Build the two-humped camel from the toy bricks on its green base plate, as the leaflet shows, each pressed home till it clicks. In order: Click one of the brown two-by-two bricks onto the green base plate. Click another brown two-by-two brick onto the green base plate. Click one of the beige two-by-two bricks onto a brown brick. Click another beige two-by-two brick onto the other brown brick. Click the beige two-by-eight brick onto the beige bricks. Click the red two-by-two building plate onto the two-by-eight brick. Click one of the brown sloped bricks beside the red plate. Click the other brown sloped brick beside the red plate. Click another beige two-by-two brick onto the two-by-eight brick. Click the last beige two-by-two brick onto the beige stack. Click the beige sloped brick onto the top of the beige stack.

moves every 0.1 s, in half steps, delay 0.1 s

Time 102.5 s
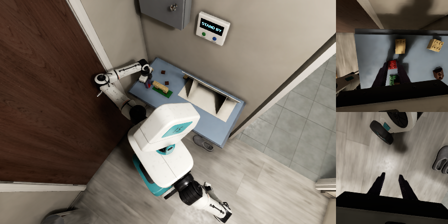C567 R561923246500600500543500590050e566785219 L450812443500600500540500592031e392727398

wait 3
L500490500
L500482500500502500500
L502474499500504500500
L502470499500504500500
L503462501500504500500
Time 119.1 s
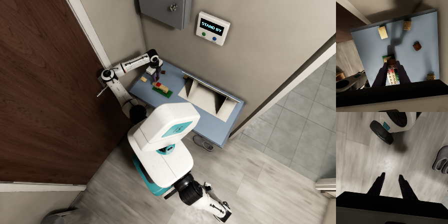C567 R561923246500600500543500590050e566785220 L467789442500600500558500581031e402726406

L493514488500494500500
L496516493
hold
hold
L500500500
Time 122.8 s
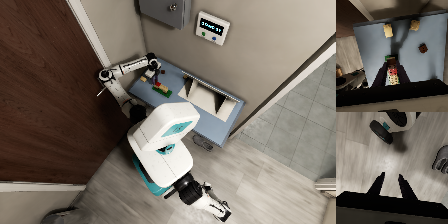C567 R561923246500600500543500590050e566785220 L466794440500600499553501584031e400726404

hold
hold
L500502500
hold
L500504500
hold
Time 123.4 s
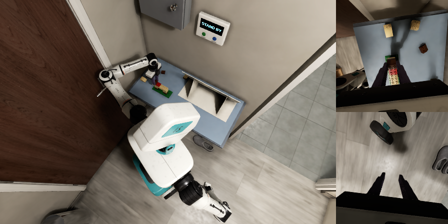C567 R561923246500600500543500590050e566785220 L466794440500600499554501584031e400726404

L502502499
hold
hold
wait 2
L500506500
L498510501
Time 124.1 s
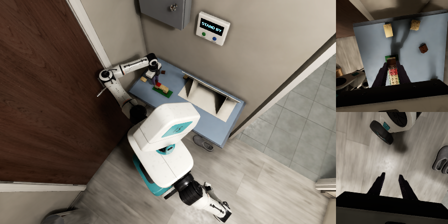C567 R561923246500600500543500590050e566785220 L466794440499600500554501584031e400726404

L498514501
L498516501500500500500
hold
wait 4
L497506499
L497502499
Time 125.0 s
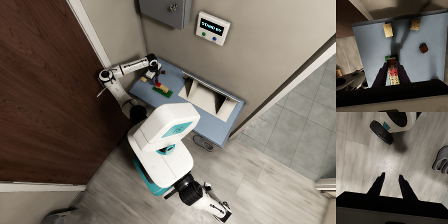C567 R561923246500600500543500590050e566785220 L466795440500600500554500584031e400726404

L499498498
L499496498
hold
hold
hold
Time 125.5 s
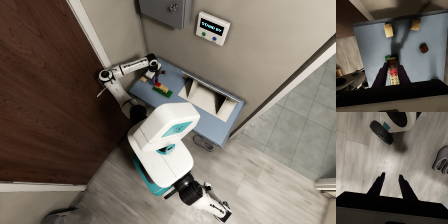C567 R561923246500600500543500590050e566785220 L466794439500600500554500584031e399726404

hold
L503502501
hold
L500502500500500500515
L500500500500500500513
hold
L500500500
hold
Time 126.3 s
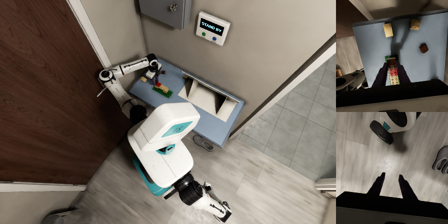C567 R561923246500600500543500590050e566785220 L466795439499600500554500584034e400726404

hold
L500498500
L500490500
L500480500
L498468501
L498462501
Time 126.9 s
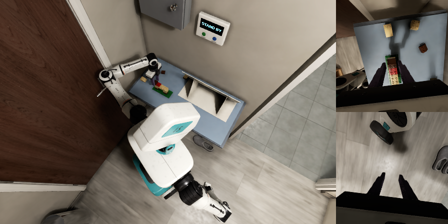C567 R561923246500600500543500590050e566785220 L466792439500600500554500584044e400726404

L498474501
hold
hold
L500500500
hold
L502500503500496500500
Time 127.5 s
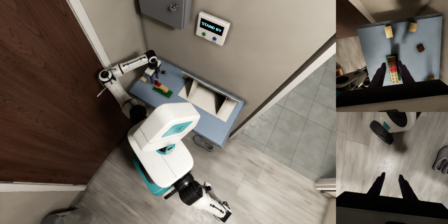C567 R561923246500600500543500590050e566785220 L466787440500600500554500584044e400725404

L503502510500488500500
L505502511500482500500
L506500513500478500500
L505500516500470500500
L507502519500466500504
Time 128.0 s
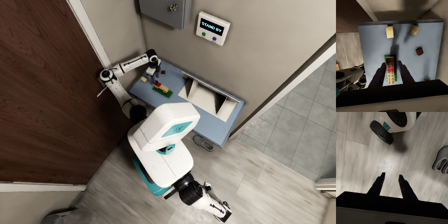C567 R561923246500600500543500590050e566785220 L467787442500600500543500590044e401726406

L508502521500464500500
L509502523500462500500
L509502523500462500500
L509500523500464500504
L509500523502464499497
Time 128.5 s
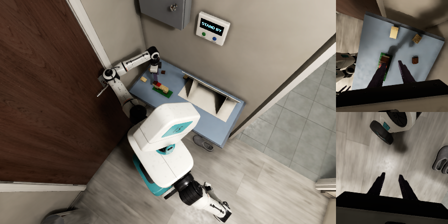C567 R561923246500600500543500590050e566785220 L469788447500600499509501600048e405727409

L506502522502464499500
L506502522500464500500
L508502521501464502500
L508504521501464502500
L508504521500464500500
